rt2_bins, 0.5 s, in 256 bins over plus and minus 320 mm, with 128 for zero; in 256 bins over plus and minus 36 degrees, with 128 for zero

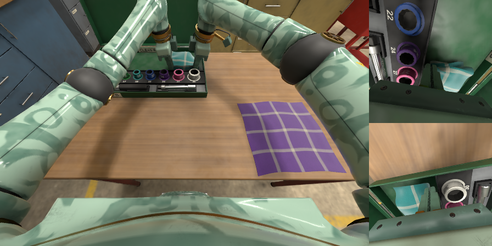R 674 -49 38, 11 14 -98, -99 0 -11, 3. L 673 59 39, 11 -14 -98, 99 0 11, 4. Base. Head 0 60. Camera 187 0 384, 50 0 -87, 0 -100 0

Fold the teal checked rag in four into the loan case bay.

0 129 128 131 126 123 128 255 129 128 131 128 122 128 255 128 128 128 128 128
